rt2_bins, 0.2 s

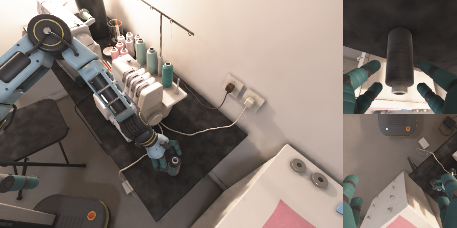R 347 28 487, 0 0 -100, 0 100 0, 112, tips 19 -66 131, 19 66 131, -19 66 131, -19 -66 131. L 562 285 100, 58 -16 -80, 26 97 0, 53, tips 18 35 131, 19 -35 131, -19 -34 131, -19 34 131. Camera 538 48 734, 1 58 -82, 99 8 7

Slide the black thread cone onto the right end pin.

0 128 128 128 128 128 128 0 128 128 128 128 128 128 128 128 128 128 128 128 130 127 124 128 128 128 155 128 125 128 128 131 128 128 131 128 128 125 128
